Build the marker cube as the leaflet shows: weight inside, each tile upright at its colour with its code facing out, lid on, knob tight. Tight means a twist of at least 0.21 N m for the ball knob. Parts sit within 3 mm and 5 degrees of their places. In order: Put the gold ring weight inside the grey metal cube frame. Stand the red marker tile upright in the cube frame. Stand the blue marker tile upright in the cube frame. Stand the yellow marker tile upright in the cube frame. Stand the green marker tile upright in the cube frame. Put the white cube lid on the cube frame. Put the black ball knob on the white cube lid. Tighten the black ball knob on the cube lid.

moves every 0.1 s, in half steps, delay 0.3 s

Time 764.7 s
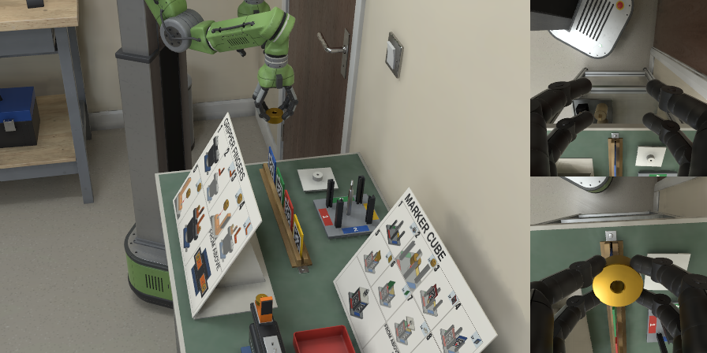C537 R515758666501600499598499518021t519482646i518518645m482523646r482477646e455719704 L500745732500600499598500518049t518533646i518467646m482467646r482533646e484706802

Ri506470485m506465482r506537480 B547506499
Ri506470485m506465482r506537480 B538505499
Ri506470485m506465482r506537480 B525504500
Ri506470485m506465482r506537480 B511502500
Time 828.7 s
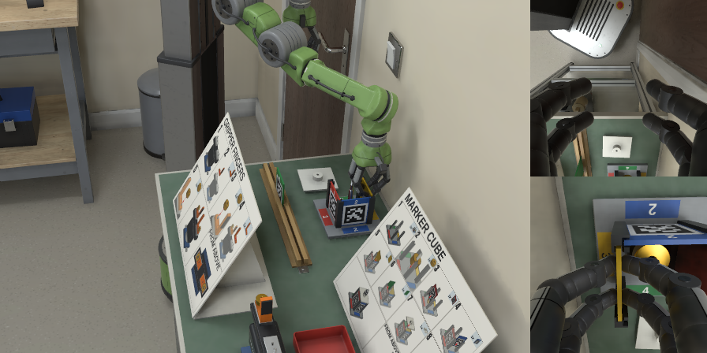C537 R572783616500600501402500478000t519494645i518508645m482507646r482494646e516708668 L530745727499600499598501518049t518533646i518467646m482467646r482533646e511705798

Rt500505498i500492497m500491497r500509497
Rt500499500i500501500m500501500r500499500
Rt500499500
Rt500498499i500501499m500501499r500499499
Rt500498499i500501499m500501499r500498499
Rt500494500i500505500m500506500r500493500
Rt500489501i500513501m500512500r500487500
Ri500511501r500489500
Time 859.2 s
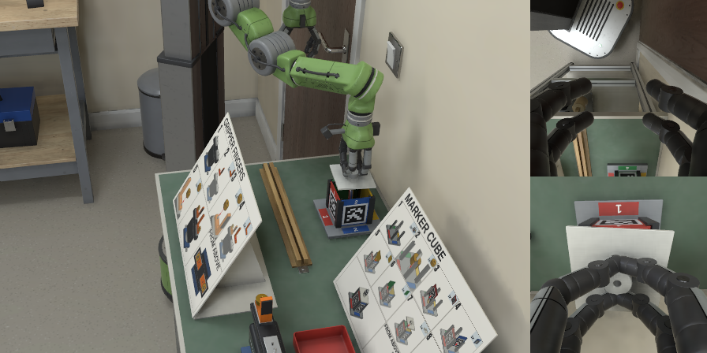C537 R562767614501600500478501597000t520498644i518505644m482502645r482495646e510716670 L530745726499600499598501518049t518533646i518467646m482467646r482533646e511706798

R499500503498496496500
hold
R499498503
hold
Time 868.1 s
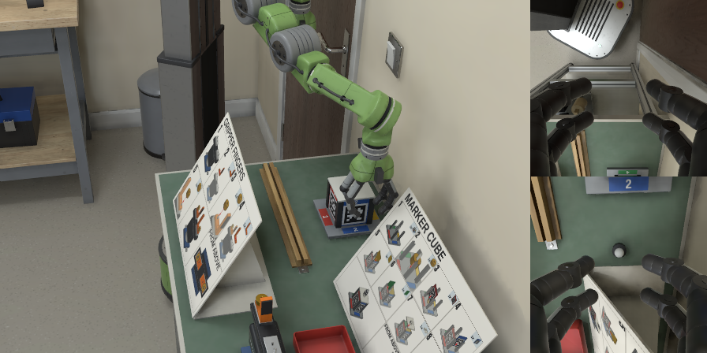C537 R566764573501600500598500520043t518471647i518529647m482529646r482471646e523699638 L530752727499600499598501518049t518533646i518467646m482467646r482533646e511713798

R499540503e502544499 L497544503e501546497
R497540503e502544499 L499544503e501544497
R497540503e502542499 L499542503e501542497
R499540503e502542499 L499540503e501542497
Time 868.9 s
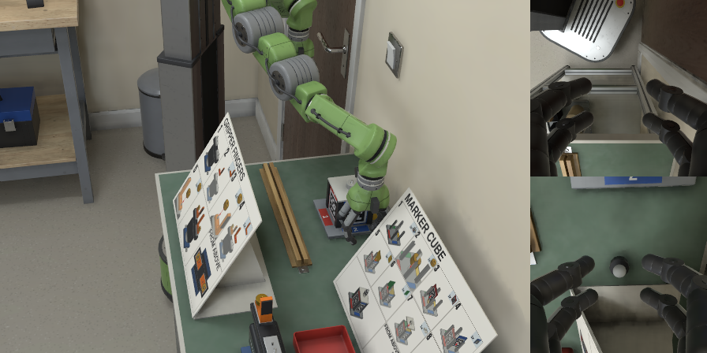C537 R566785573501600500598500520043t518471647i518529647m482529646r482471646e523719638 L530772727499600499598501518049t518533646i518467646m482467646r482533646e511733798

R499512503 L497514503
hold
hold
R497498503
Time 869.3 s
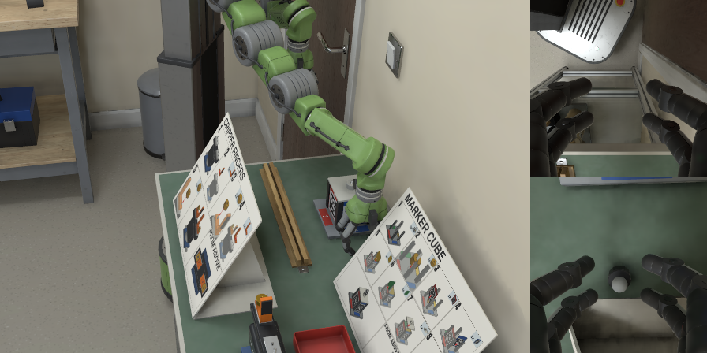C537 R566792573501600500598499520043t518471647i518529647m482529646r482471646e523726638 L530780726499600499598501518049t518533646i518467646m482467646r482533646e511740798

hold
hold
R496502502498492501500
R496504502498484501500
R494510501500476500500
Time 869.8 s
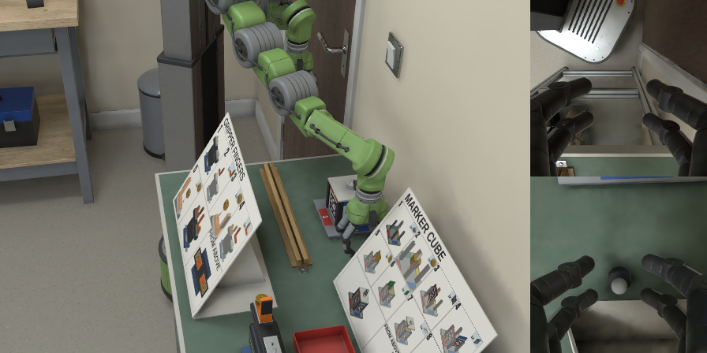C537 R566792573501600500598500520043t518471647i518529647m482529646r482471646e523726638 L530780727499600499598501518049t518533646i518467646m482467646r482533646e511740798

R492514502500472500500
R494516501500472500500
R496518502500474500500
R498518501500482500500
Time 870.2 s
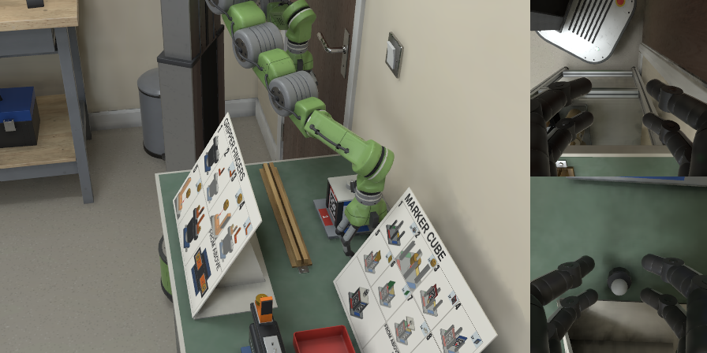C537 R565794573500600499594500533043t518471647i518529647m482529646r482471646e523726637 L530780727499600499598501518049t518533646i518467646m482467646r482533646e511740798

R499518503
R499512503
R499510503
R499506503
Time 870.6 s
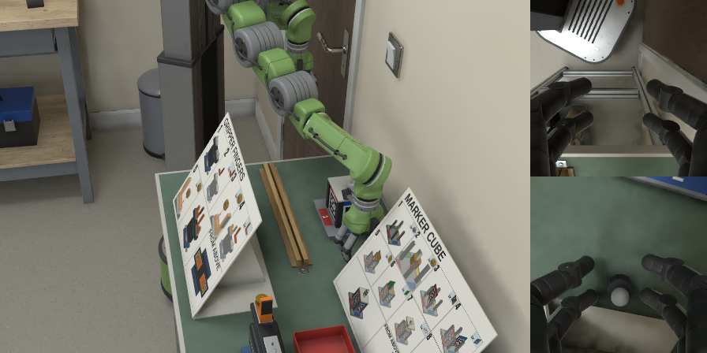C537 R565798572500600500588500548043t518471647i518529647m482529646r482471646e523725637 L530780727499600499598501518049t518533646i518467646m482467646r482533646e511740798

hold
hold
R496498502
R496500502
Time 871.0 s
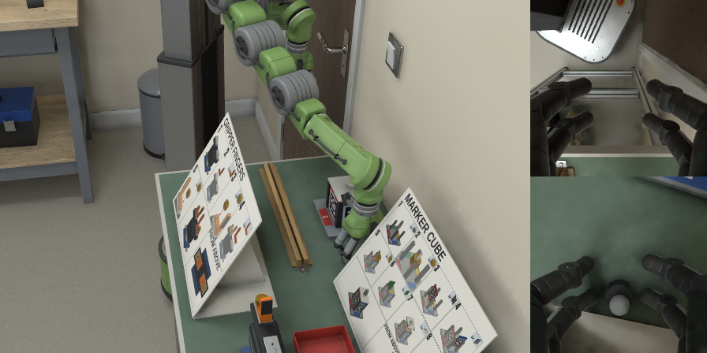C537 R565801572500600500588500548043t518471647i518529647m482529646r482471646e523725636 L530780727499600499598501518049t518533646i518467646m482467646r482533646e511740798

hold
R499498503
hold
hold
Rt500505500i500494500m500495500r500505500
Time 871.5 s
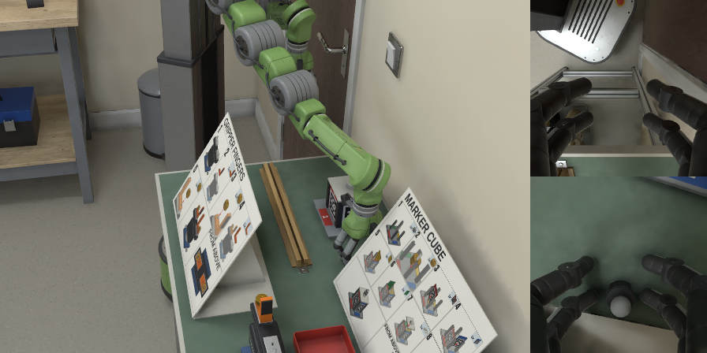C537 R565801572500600500588500547043t518471647i518529647m482529646r482471646e523725636 L530780727499600499598501518049t518533646i518467646m482467646r482533646e511740798

Rt500511500i500488500m500489500r500511500
Rt500509500i500492499m500492500r500508500
Rt500508498i500488496m500489497r500511497
Rt500516493i500475489m500475490r500525490
Rt500524488i500465481m500464481r500536481
Ri500473484m500463480r500537480
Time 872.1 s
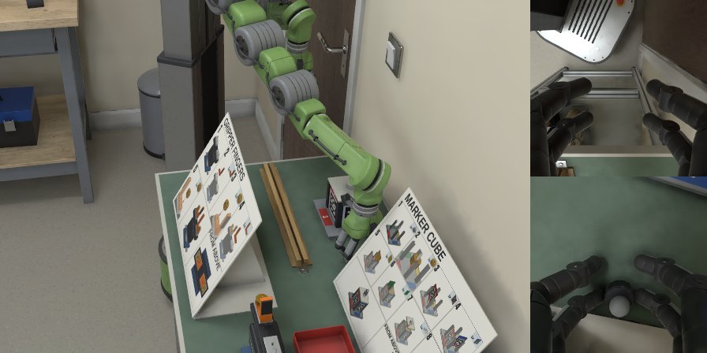C537 R565801572500600500588500548024t518480646i518520646m482522647r482478647e523724636 L530780727499600499598501518049t518533646i518467646m482467646r482533646e511740798

Rt500510495i500486492m500467483r500533483
Rt500508497i500490496m500471487r500529487
Rt500506497i500493497m500474488r500526488
Rt500504498i500494498m500476490r500524490
Rt500503498i500496498m500478491r500522491
Rt500502499i500497499m500480492r500520492
Rt500501500i500498500m500481493r500519493
Ri500499500m500482493r500518493
R497494503 L499494503
R497482503t500501500i500500499m500483494r500517494e498490501 L499484503e501486497
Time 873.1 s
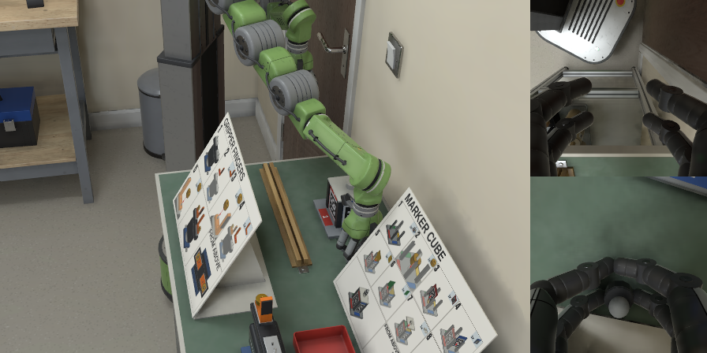C537 R565801572500600500588500548000t518490643i518503641m482520646r482480646e523724636 L530780727499600499598501518049t518533646i518467646m482467646r482533646e511740798

R499464503i500501500m500484494r500516494e500470500 L499468503e501470497
R499450503t500500499r500516495e500458500 L499452503e501456497
R498444505t500500499i500501501m500485495r500515495e498458501 L499446503e501450497
R497448503t500499500e498456501 L499450503e501452497
R497454503t500501500i500499500m500484494r500517494e500454500 L499456503e501456497
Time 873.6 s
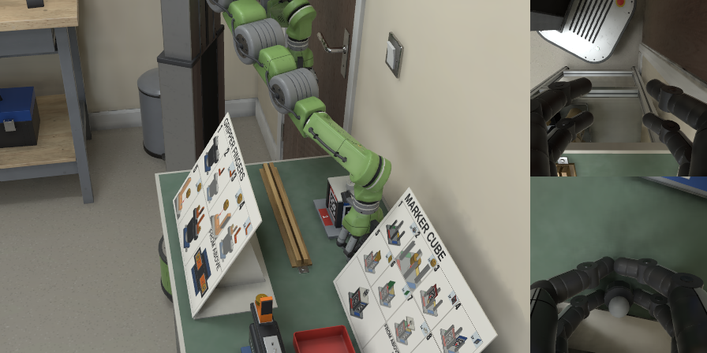C537 R565796572500600499588500548000t518490643i518504641m482520646r482480646e523720636 L530775727499600499598501518049t518533646i518467646m482467646r482533646e511734798

R497456503t500503499i500496498m500480492r500520492e500452500 L499456503e501456497
R499454503m500481493e500452500 L498456501e501456497
R499460503t500502499i500498499m500482493r500518493e501452497 L498464501e500462500
R498478505t500501500m500483494e501462497 L499480503e500476500
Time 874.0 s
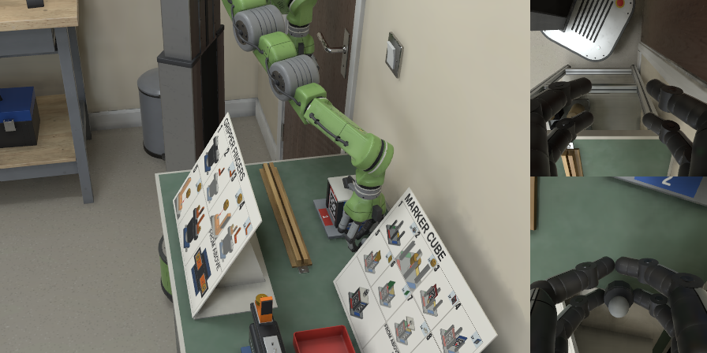C537 R565786572500600499588500548000t518490643i518505641m482520646r482480646e523711637 L530765727499600499598501518049t518533646i518467646m482467646r482533646e511724798

Ri500499500r500517494
Rt500500501i500499500m500484494r500516494
Rt500500499i500500499
Rt500499500i500501500m500485495r500515495
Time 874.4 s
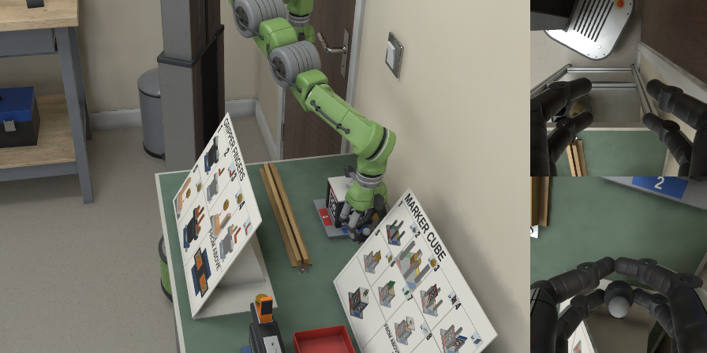C537 R565780572500600500588500548000t518490643i518504641m482520646r482480646e523704636 L530758727499600499598501518049t518533646i518467646m482467646r482533646e511719798

Rm500486495r500514495
Rt500501500i500499500m500484494r500516494 L497498503t500501500i500499500m500499500r500501500
R497494503t500503499i500496499m500481493r500519493 L498498501497500499500t500507500i500494500m500494500r500506500
R498494505 L500498496496500500500t500512500i500488500m500488500r500512500
R499492507500498500500t500502499i500498499m500482493r500518493 L504500489493500499500t500516500i500484500m500484500r500516500
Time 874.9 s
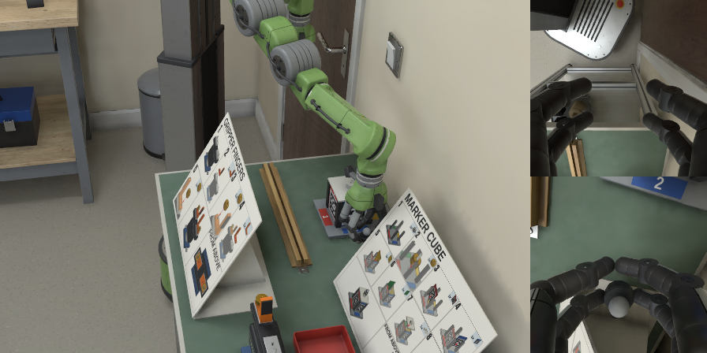C537 R565780572500600500588500548000t518489643i518505641m482520646r482480646e523704636 L530759726499600499598501518049t518533646i518467646m482467646r482533646e511719798

R498492510500494500500t500501500m500483494r500517494 L504502485488500497500t500517500i500482500m500482500r500518500
R498488510499488498500t500499500i500501500m500484494r500516494 L506500480482500495500t500517500i500482500m500482500r500518500
R497486512500480500500m500485495r500515495 L508498474480500496500t500516500i500482500m500482500r500518500
R496484515500474500500i500501500 L511498466480500496500t500511500
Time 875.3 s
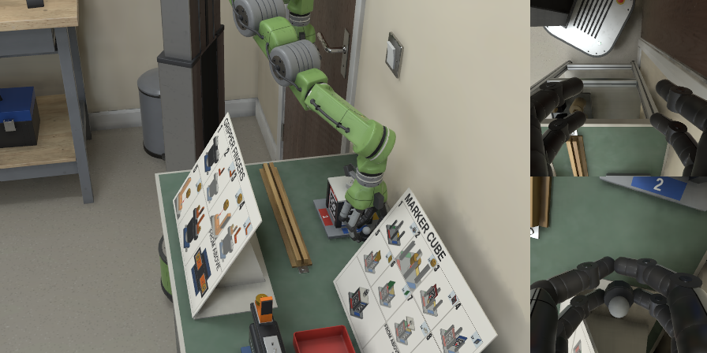C537 R565779573500600500587500548000t518490643i518504641m482520646r482480646e523706637 L531759724500600495598501518077t518547647i518454647m482454647r482546647e511721798

R498484519500468500500 L512498459480500496500
R496484520500466500500t500502499i500498499m500483493r500517493 L513500452480500496500t500502500
R496482520500466500500t500503499i500496499m500481493r500519493 L515504447480500496500
R495482522500466500500t500503499i500496498r500520492 L516506444479498497500
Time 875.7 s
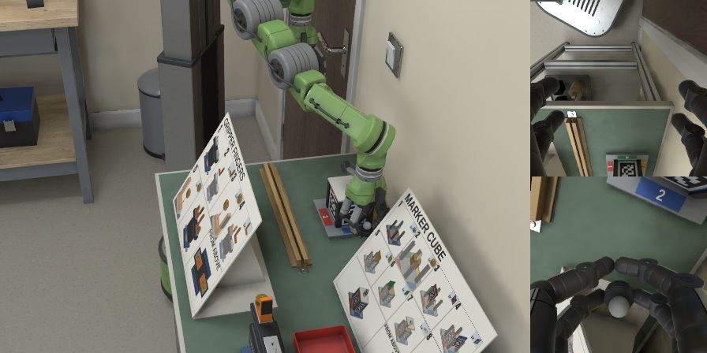C537 R564777575501600499579500562000t518489643i518505641m482520646r482480646e521710640 L533759717503598482598501518116t518566647i518434647m482434647r482566647e511726797

R496482524501466502500 L515508447478498495500
R494482525501466502500i500498499r500518493 L516508449480500494500
R495482527500464500500t500501500i500499500m500483494r500517494 L518508448480500494500
R496484529500464500500 L519508445479500497500
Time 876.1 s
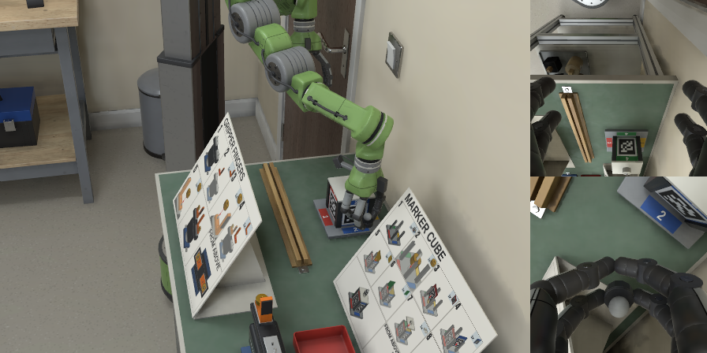C537 R564773579501600499561500580000t518490642i518504641m482520646r482480646e520713644 L536760705505595468598501519118t518567647i518433647m482433647r482567647e513731792

R497484526501466502500t500501500i500499500m500484494r500516494 L519508445479500497500
R497486526501466502500t500499500i500500499 L517508446480498494500
R497486526502466499500i500501500m500485495r500515495 L517508446480498494500
R495488527502466499500t500499500m500486495r500514495 L514510445478500495500
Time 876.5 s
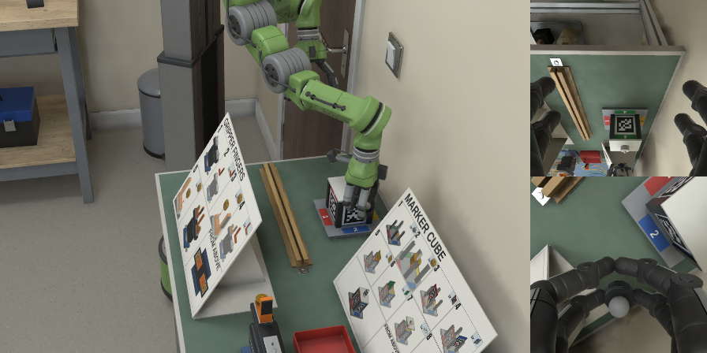C537 R563770584501600499538500593000t518490643i518504641m482520646r482480646e518716648 L540762692508589455598501518118t518567647i518433647m482433647r482567647e514735788

R495486527500466500500t500501500m500485495r500515495 L514510445478500495500
R496490529501464502500t500502499i500498499m500482493r500518493 L513512448480500496500
R497490528501464502500t500503499i500497499m500481493r500519493 L513514448480500496500
R497494528500466500500t500502499m500482493r500518493 L514516445479498497500
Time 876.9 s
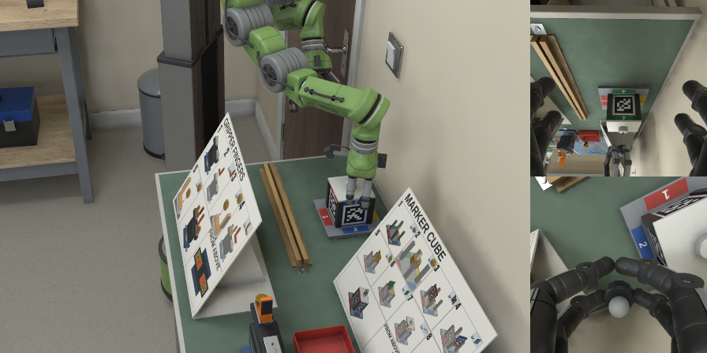C537 R563768589501600500514500599000t518489643i518505641m482520646r482480646e517718652 L544764680511582443598500519118t518567647i518433647m482433647r482567647e515737784

R496496529500466500500i500498499 L512518446478498495500
R494498529500466500500t500501500m500483494r500517494 L513520448480500494500
R494498529500466500500t500501500i500499500 L514520449480500496500
R494498529501466502500t500499500m500484494r500516494 L517522450479500497500
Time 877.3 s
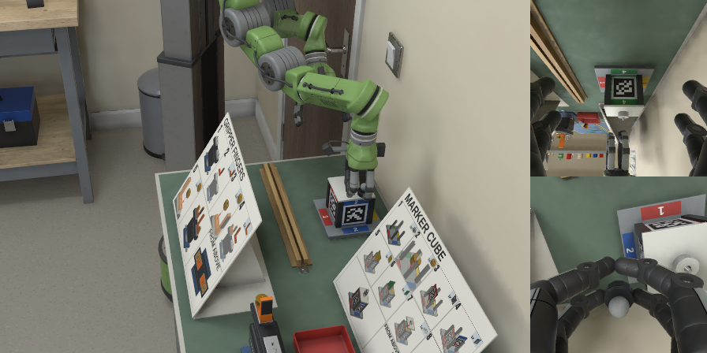C537 R562767595501600500488500599000t518491642i518504641m482520646r482480646e515719656 L548766667513573433598500520118t518567647i518433647m482433647r482567647e516739780

R494498529501466502500i500501500 L517524450479500497500
R494500529500466500500m500485495r500515495 L515526451480498496500
R493502528500466500500 L515526451480498496500
R495502527500464500500t500502499i500498499m500482493r500518493 L512528455483500497500
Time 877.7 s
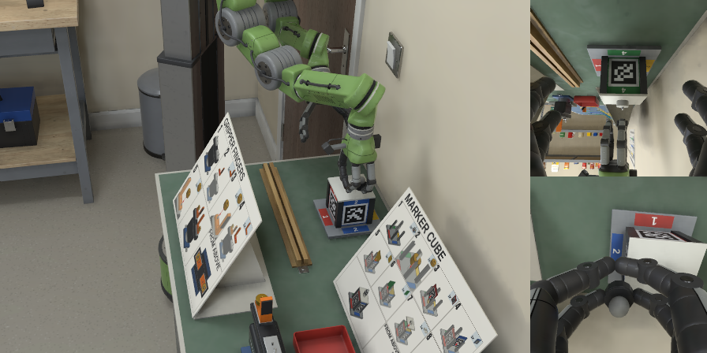C537 R561767601500600500463500593000t518490643i518504641m482520646r482480646e514720660 L551771655515562423598500519118t518567647i518433647m482433647r482567647e518741776

R494502525500466500500t500503499i500496498m500480492r500520492 L511526457488500497500
R495502522503466501500t500504499i500495498 L511522462
R496502520503466501500t500503499 L511520466497500499500
R497502517500468500500t500502499i500497499 L508518474498500501500
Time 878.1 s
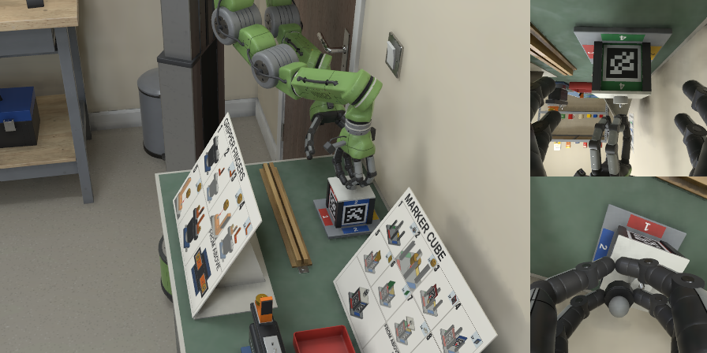C537 R560767606501600500440501580000t518490642i518504641m482520646r482480646e511722665 L554776644517552416598500520118t518567647i518433647m482433647r482567647e520741769

R496502515500470500500t500501499i500498499m500482493r500518493 L506512480
R498500510500476500500t500501500i500499500m500483494r500517494 L505508487
R499500507500484500500t500501500 L503504492
R498498505500492500500t500501500i500499500m500484494r500516494 L500504496
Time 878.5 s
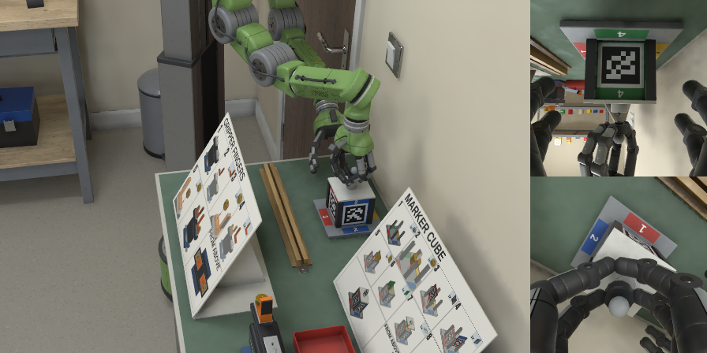C537 R559768609500600500423500563000t518491642i518504641m482520646r482480646e510722667 L557780637517550415598500520118t518567647i518433647m482433647r482567647e522739763

Rt500500499i500500499
Rt500499500i500501500m500485495r500515495
R498498501500500500500m500486495r500514495
Rt500501500i500498500m500483494r500517494
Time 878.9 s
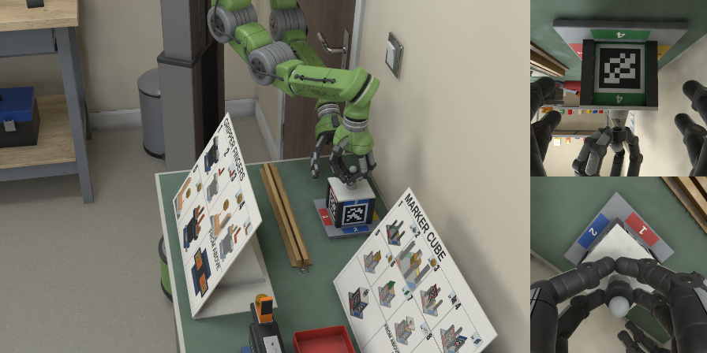C537 R559768610500600501416500555000t518490643i518504641m482520646r482480646e510722667 L557782634517550415598500520118t518567647i518433647m482433647r482567647e523739761

R499498503t500503499i500496499m500480493r500520493
Ri500496498m500480492r500520492
Rm500481493r500519493 L500496504
Rt500501500i500499500m500483494r500517494
Rt500501500i500501500m500484494r500516494
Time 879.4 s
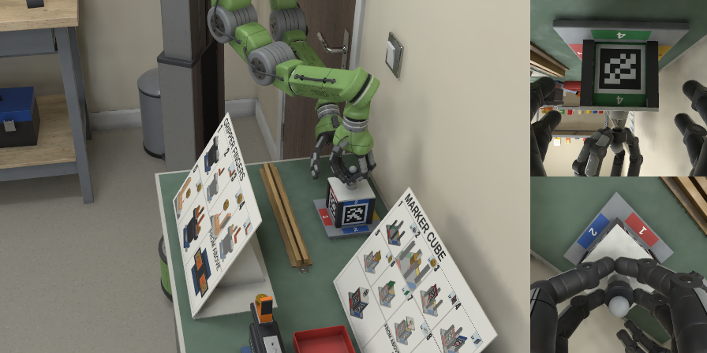C537 R559769610500600501416500555000t518490643i518504641m482520646r482480646e510722667 L557782634517550415598500520118t518567647i518433647m482433647r482567647e523739761

Rt500499500
Ri500501500m500485495r500515495
Rt500499500i500501500m500486495r500514495
Ri500499500m500485495r500515495 L499500498
Rt500502499i500497499m500482493r500518493 L499504494
R499500503t500503499i500496499m500481493r500519493 L500508487
R499502503 L503512483
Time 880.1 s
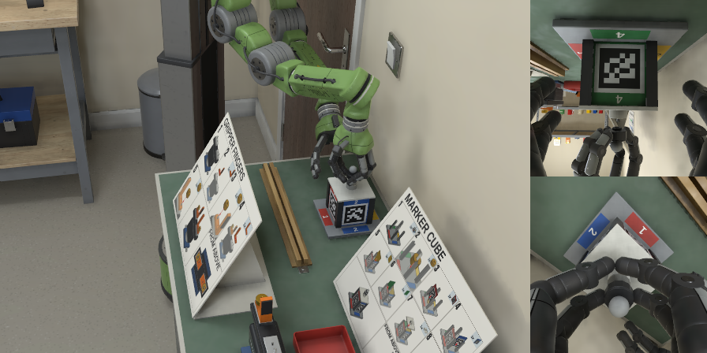C537 R559769610500600501416500555000t518489643i518505641m482520646r482480646e510722667 L558781634517550415598500520118t518567647i518433647m482433647r482567647e523739761

R499502503i500498499 L503512479
R499500503t500501499i500499499m500483493r500517493 L503512479
R499500503t500501500i500500499m500484494r500516494 L503510479
R499500503t500499500i500501500 L504510480
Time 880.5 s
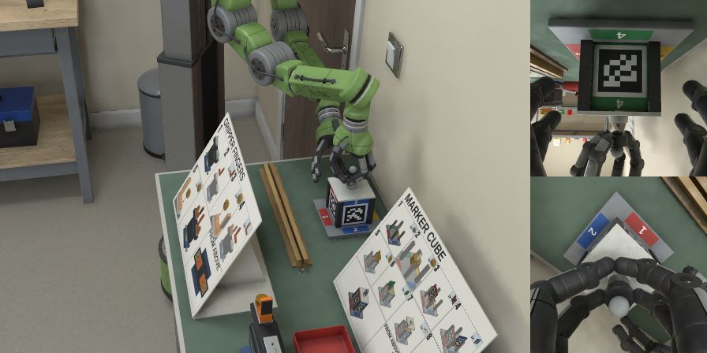C537 R559769610500600501416500555000t518490643i518504641m482520646r482480646e510722667 L558784631517550415598500520118t518567647i518433647m482433647r482567647e524737756

R500500504t500500501 L503512483
R500500504t500501500i500499500 L503510483
Rm500483494r500517494 L502506486
R499500503t500501499 L500502491
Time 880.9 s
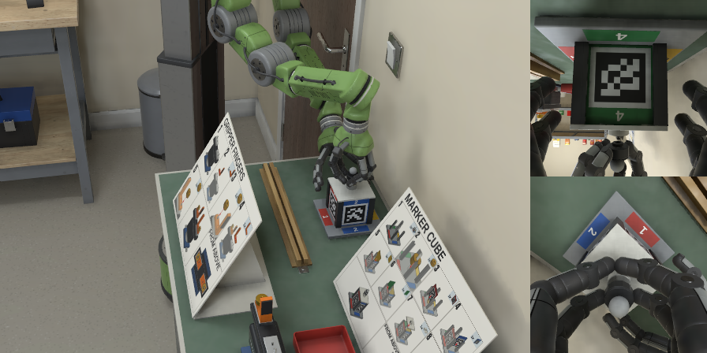C537 R559770610500600501416500555000t518490643i518505641m482520646r482480646e510722668 L559786626517549415598500520118t518567647i518433647m482433647r482567647e526734750

Rt500500499i500499500m500485495r500516495 L499500498
Rt500499500i500501500r500514495
Rr500515495
Rt500501500i500499500m500484494r500516494
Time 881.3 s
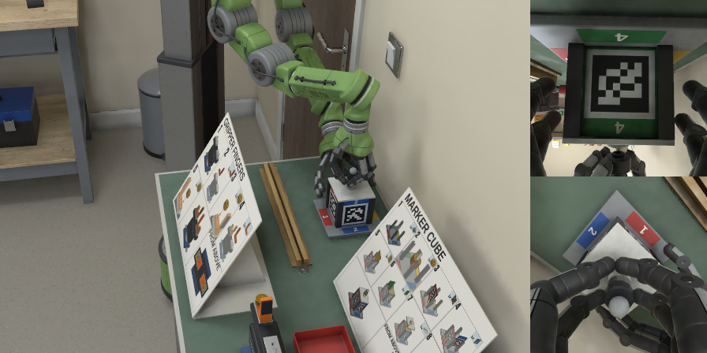C537 R559770610500600501416500555000t518490643i518504641m482520646r482480646e510723668 L560788623517550415598500520118t518567647i518433647m482433647r482567647e527732746

Rt500502499i500497499m500482493r500518493 Lt500495500i500503500m500503500r500497500
Rt500502499r500519493 Lt500490500i500508500m500508500r500492500
Rr500518493 Lt500488500i500511500m500511500r500489500
Rt500501500i500499500m500483494r500517494 Lt500491500i500511500m500511500r500489500
Rm500484494 Lt500495500i500509500m500509500r500491500
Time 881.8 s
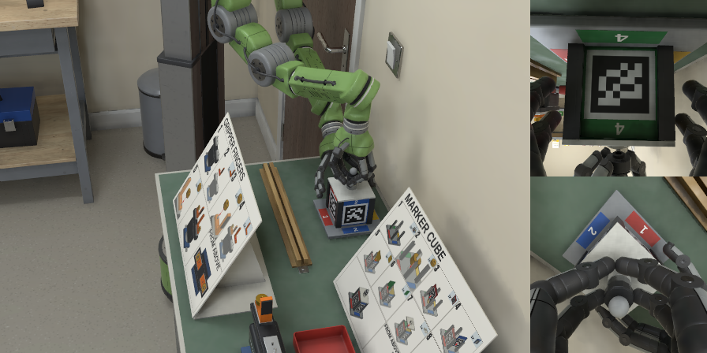C537 R559770611500600501416500555000t518490643i518504641m482520646r482480646e510723668 L560788623517550415598500520113t518564647i518435647m482435647r482565647e527732746

Rt500501500i500500499r500516494 Lt500508500i500504500m500504500r500496500
Rt500499500i500500499 Lt500505500i500502500
Ri500501500m500485495r500515495 Lt500495501i500513500m500511500r500488500
Lt500483501i500525499m500523499r500477499
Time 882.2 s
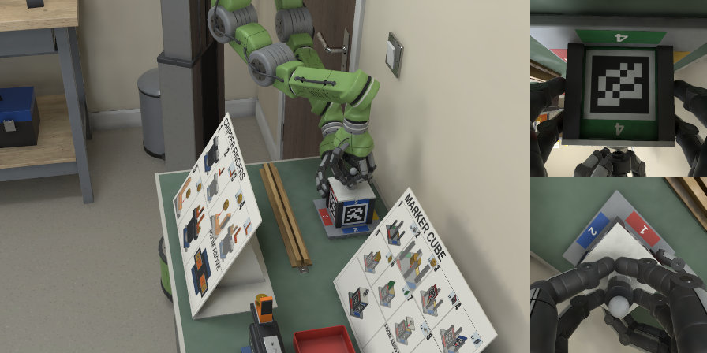C537 R559770611500600501416500555000t518490643i518504641m482520646r482480646e510723668 L560788623517550415598500520093t518555647i518446647m482448647r482552647e527732746

Rt500501500i500499500m500484494r500517494 Lt500481501i500530498m500527498r500471498
Rt500503499i500496499m500481493r500519493 Lr500471498
Ri500496498r500519492 Li500529498
Ri500497499r500519493 Lr500472498
